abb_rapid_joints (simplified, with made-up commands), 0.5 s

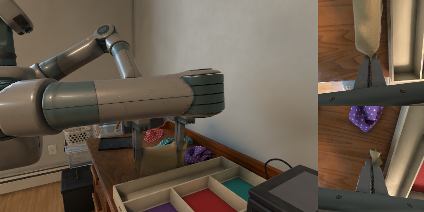R joints 98 33 -96 96 -82 88 -116, 623 -162 108, -3 1 -100, -2 -100 -1, 3. L joints 126 -11 -120 105 122 -51 94, 437 -148 109, 2 0 -100, -1 -100 0, 4. Torso joints 582. Base. Camera 159 -746 423, 52 84 -18, 85 -52 2
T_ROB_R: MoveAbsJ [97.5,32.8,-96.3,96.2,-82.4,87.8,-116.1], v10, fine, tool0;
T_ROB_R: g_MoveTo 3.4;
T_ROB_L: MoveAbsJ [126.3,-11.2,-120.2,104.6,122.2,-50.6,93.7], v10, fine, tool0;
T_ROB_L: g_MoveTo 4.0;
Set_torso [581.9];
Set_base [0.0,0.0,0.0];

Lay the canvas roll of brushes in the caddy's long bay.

T_ROB_R: MoveAbsJ [97.6,32.5,-96.3,96.1,-82.4,87.9,-115.9], v80, fine, tool0;
T_ROB_R: g_MoveTo 1.1;
T_ROB_L: MoveAbsJ [126.4,-10.9,-120.3,105.0,122.0,-50.3,93.9], v80, fine, tool0;
T_ROB_L: g_MoveTo 0.0;
Set_base [0.0,-38.3,-0.1];
